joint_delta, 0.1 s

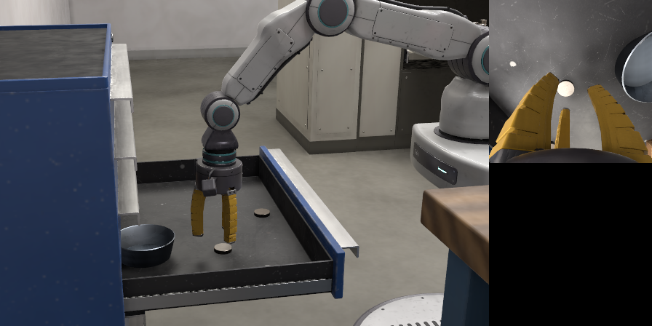R joints -2 68 72 38 97, 590 15 40, 3 0 -100, 100 -9 3, 56. Torso joints 346. Camera 753 1160 572, -18 -93 -32, -98 19 0

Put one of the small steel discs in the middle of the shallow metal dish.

R500515496505485499
